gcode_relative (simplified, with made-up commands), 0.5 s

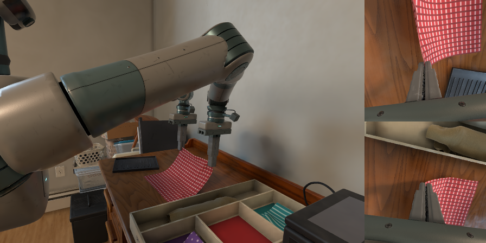R 669 14 116, -6 0 -100, -100 0 6, 2. L 669 243 116, -5 0 -100, -100 0 5, 2. Base. Camera 158 -584 423, 52 84 -18, 85 -52 2

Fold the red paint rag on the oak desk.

T1 G91 G1 X19.8 Y-0.4 Z-0.8 A0.2 B-2.4 C0.1 S0.3
T2 G91 G1 X19.9 Y0.0 Z-2.0 A-0.3 B-1.8 C0.0 S0.0
